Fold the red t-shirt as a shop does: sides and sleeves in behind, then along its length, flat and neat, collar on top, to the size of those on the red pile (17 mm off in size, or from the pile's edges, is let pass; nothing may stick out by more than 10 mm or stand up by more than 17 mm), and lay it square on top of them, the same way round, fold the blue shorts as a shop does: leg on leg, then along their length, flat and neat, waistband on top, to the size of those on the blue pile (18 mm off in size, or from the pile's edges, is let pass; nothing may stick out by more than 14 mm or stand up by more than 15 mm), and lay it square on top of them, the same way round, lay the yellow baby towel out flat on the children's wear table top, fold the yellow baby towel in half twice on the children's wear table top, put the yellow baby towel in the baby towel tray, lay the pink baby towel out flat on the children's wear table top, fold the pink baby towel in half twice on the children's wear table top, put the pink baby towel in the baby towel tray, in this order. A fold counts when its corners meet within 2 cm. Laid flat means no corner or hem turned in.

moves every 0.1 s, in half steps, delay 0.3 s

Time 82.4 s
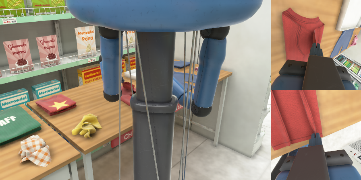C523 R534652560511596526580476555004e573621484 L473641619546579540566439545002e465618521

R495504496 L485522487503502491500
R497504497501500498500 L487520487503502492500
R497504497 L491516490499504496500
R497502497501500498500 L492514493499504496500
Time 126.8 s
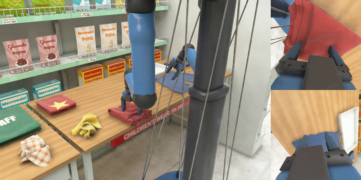C523 R557630617456586527451453573060e592596523 L491656538500600500410500544094e506596459

L492500529 B487503504
L492500529 B486503504
L492500529500502500500 B486503504
L492500531 B486503504
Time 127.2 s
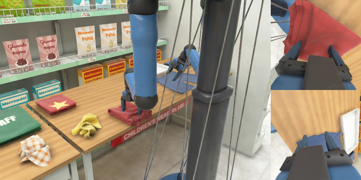C523 R558630611456586526450452572060e594596518 L491656537500600500411500545094e507597460

L492500531500502500500 B486504504
L491500533 B485504504
L491500533 B484503504
L491500533500502500500 B484503504
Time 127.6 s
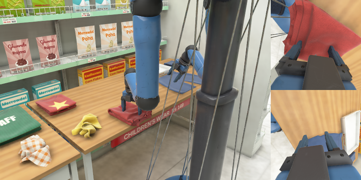C523 R559630605456586526449452572060e596596512 L491656538500600499411500545094e508598460

L491500533 B484504505
L490500535501502498500 B484504505
L490500535 B484504504
L490500535500502500500 B484504504
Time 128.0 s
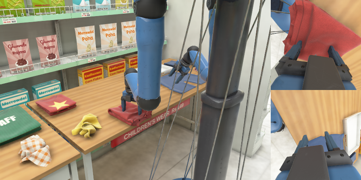C523 R560630598455586525448452571060e598596506 L491656537500600499410500545094e510598460

L490500535 B484504505
L490500535500502500500 B483504505
L490500535 B483504505
L490500535502502501500 B484504505
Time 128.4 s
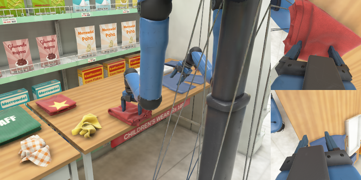C523 R561630592455586524447452570060e601596500 L491656537500600499411501545094e511597461

L490500535 B484504504
L490500535500502500500 B483504504
L490500535 B483503505
L490500535500502500500 B484503505
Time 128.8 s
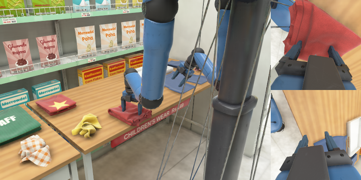C523 R563630585455586524446452569060e604596493 L491656537500600500411500545094e512596461

L491500533 B484504504
L491500533500502500500 B484504504
L489500532 B485504504
L491500533500502500500 B485504504
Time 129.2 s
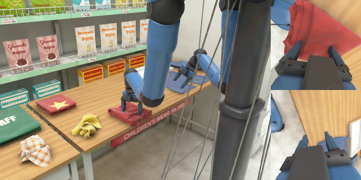C523 R565630577454586523445452569060e607596487 L491656537500600500410500545094e514594461

L492500531 B485503504
L492500531 B486503504
R502500501 L492500531500502500500 B486503504
L492500529 B486503504
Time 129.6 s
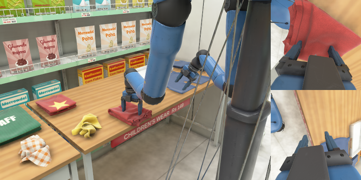C523 R566630571454586523444452568060e610596481 L491656537500600499411500545094e514591462

L493500527 B487503504
L493500527502502501500 B487504504
L491500527 B487503504
L492500525 B488503503
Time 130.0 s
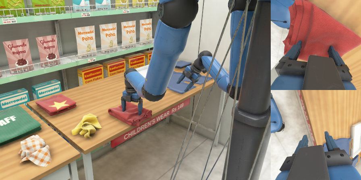C523 R568630566454586522443452567060e612596476 L491656537500600499410500545094e515587462

L494498523500502500500 B489503503
L494500523 B490502503
L493502521 B490502503
L496500520 B491502503
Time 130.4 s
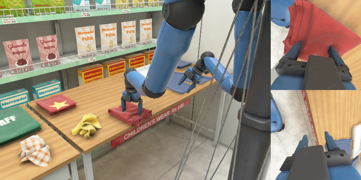C523 R569630560454586521442452566060e615596471 L491656537500600500411500545094e516583462

L496500520 B491502502
L494500517500502500500 B492502502
L495500515 B492502502
L496500513 B493502502
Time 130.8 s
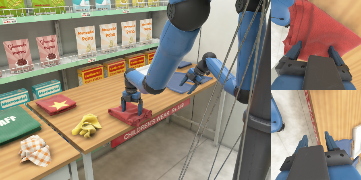C523 R570630556453586521442452566060e616596468 L491656537500600500410500544094e516579464

L497500514 B494502502
L498500512 B495501502
L497500509 B495501501
L497500508 B496501501
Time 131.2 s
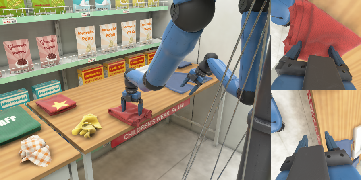C523 R571630553453586521441452566060e618596465 L491656537500600500410500545094e516576464

L498500506 B497501501
L499500504 B498500501
L499500504 B498500500
hold
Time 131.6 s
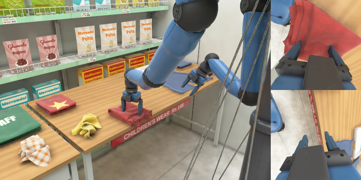C523 R571630552453586521441452565060e619596464 L491656537500600500410500544094e516573465

hold
L500500500
hold
hold
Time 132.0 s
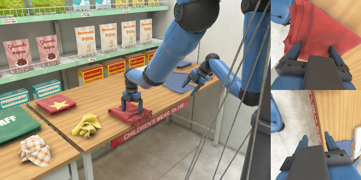C523 R572630551453586520441452565060e619596463 L491656537500600500410500544094e516573465

hold
R500502500 L500498500
R500508500e500510500 Le501514496
R500516500e500518500 Le503526492
R500522500e500524500 Le503534491
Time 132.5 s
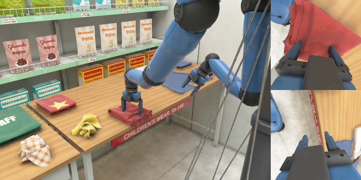C523 R572630551453586520441452565060e619596463 L491656537500600500410500544094e516573465

R500528500e500530500 L500498500e503538491
R500532500e500534500 Le503542492
R500536500e500538500 Le503544492
R500538500e500538500 Le502544494
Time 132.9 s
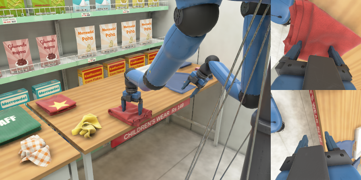C523 R572634551453586520441452565060e619602463 L491656537500600500410500544094e517580463

R500538500e500540500 Le501542496
R500536500e500538500 Le501540498
R500532500e500534500 Le501536498
R500528500e500530500 Le500530500
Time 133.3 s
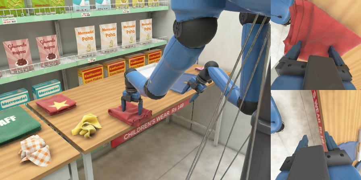C523 R572644551453586520441452565060e619610463 L491656537500600500410500544094e517590462

R501524498e500526500 L500502500e500524500
R501518498e500518500 Le500518500
R500512500e500512500
hold
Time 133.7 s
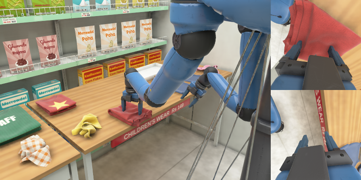C523 R572650551453586520441452565060e619617463 L491656537500600500410500544094e517597462

hold
R498498499
R486496497502502501500
R472492497504502501500
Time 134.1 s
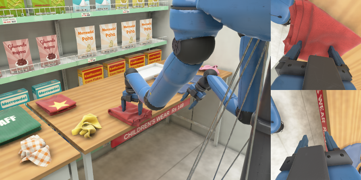C523 R572652551453586520441452565060e619619463 L491656537500600500410500544094e517598462

R464490494505502504500
R462488494505504504504
R460488495505504504500
R458488494505504504500
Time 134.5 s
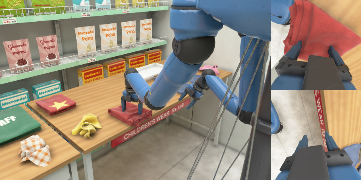C523 R566650550452585523443450565060e621619463 L491656537500600500410500544094e517598462

R456488494507504504500
R456488494507504504506
R459490490507504504500
R460490489509506505500
